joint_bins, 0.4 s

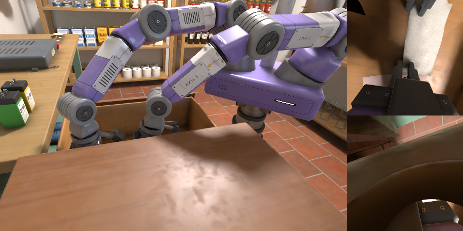R joints 27 76 4 48 -25 53 41, 552 -363 650, -4 6 -100, -79 -61 0, 17. L joints -40 97 -1 52 -25 32 14, 457 -268 650, 17 -17 -97, -71 -71 0, 17. Torso joints 169. Camera 835 11 1137, -76 -35 -54, -45 89 6

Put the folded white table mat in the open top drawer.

124 105 127 150 130 130 131 72 123 106 128 147 130 132 131 73 128
